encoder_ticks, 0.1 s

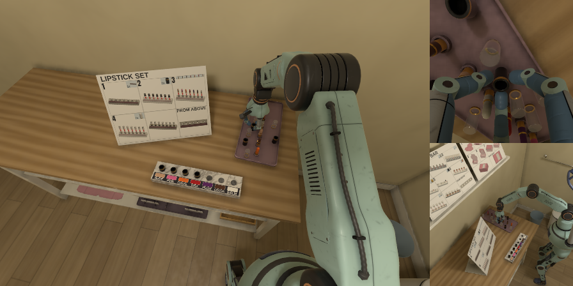R joints 0 55 72 0 47 -6, 609 0 42, 0 0 -100, 100 10 0, 24, tips 0 -20 147, 17 10 147, -18 10 147. Torso joints 305. Base. Head -3 56. Camera 41 207 746, 56 -3 -83, -5 -100 0
2048,2678,2867,2048,2586,1985,24,0,-20,147,17,10,147,-18,10,147,305,0,0,2048,2016,2685

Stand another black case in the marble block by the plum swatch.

2048,2681,2866,2048,2582,1985,24,0,-19,147,17,10,146,-18,10,147,305,0,0,2048,2016,2685
